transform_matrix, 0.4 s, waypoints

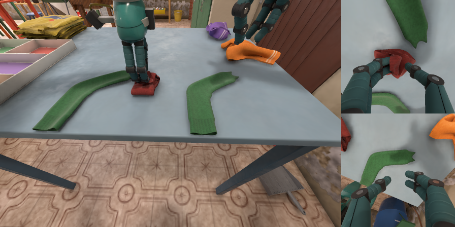R 477 -162 133, 0 0 -100, 50 -87 0, 30, tips 0 -24 145, 12 23 147, -12 23 146. L 485 73 42, 9 0 -100, 100 -3 9, 28, tips 0 23 146, 12 -22 147, -12 -22 147. Base. Head 0 49. Camera 186 0 213, 66 0 -75, 0 -100 0
right matrix: 0.867 0.498 -0.003 0.477 0.498 -0.867 0.000 -0.162 -0.003 -0.001 -1.000 0.133; gripper: 0.030; thumb: 0.000 -0.024 0.145; index: 0.012 0.023 0.147; middle: -0.012 0.023 0.146
left matrix: 0.031 0.995 0.091 0.485 1.000 -0.031 0.001 0.073 0.004 0.091 -0.996 0.042; gripper: 0.028; thumb: 0.000 0.023 0.146; index: 0.012 -0.022 0.147; middle: -0.012 -0.022 0.147
base: 0.000 0.000 0.000
head: -0.002 0.852

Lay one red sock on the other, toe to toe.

right index: 0.012 0.023 0.146
left matrix: 0.031 0.995 0.095 0.496 1.000 -0.031 0.002 0.072 0.005 0.095 -0.995 0.047; gripper: 0.029; index: 0.012 -0.023 0.147; middle: -0.012 -0.023 0.147
